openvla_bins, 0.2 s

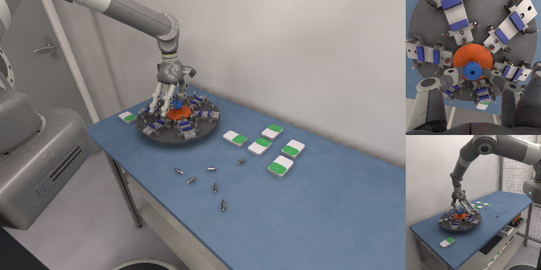R -110 -137 911, 5 79 61, -50 55 -67, 39, tips 0 -34 176, 30 125 157, 0 28 179, -30 122 160. Base. Camera 556, -5 -79 -61

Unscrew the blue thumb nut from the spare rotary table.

129 129 128 124 64 79 36 128 135 126 128 123 133 128 117 125 128 122 134 128 128 128
